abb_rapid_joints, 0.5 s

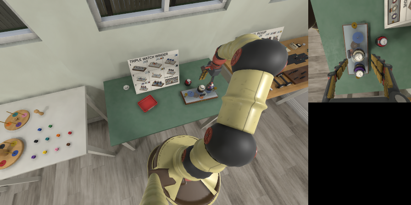R joints 26 11 41 76 0 51 56, 565 -265 166, 0 0 -100, 99 13 0, 81. Torso joints 254. Base. Camera 41 182 887, 47 -4 -88, -9 -100 0
MoveAbsJ [26.5,10.6,41.3,76.5,0.0,51.4,55.9], vmax, fine, tool0;
g_MoveTo 80.7;
Set_torso [253.8];
Set_base [0.0,0.0,0.0];

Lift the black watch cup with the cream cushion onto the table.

MoveAbsJ [26.5,14.5,43.9,76.1,-0.5,45.4,56.2], vmax, fine, tool0;
